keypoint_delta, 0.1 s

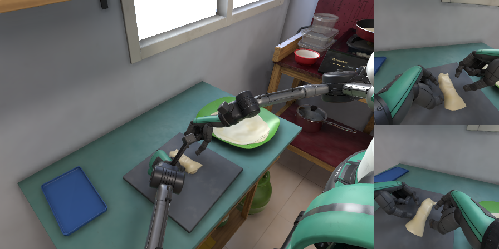R 20 560 546, -35 84 -41, -75 1 66, 16, tips 15 25 124, 15 69 125, 6 43 74, -10 40 66, -22 39 59. L -33 576 489, 42 79 45, 75 -1 -66, 17, tips 15 -24 125, 15 -69 126, 6 -43 74, -10 -40 66, -21 -39 59. Base. Camera 611, 0 65 76, 100 0 0

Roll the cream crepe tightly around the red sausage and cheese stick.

R503496502504500499498500505t500499500i499501500m500500500r500500499l500500500 L497499498t500500500i500500500m500500500r500500500l500500500 B500500500
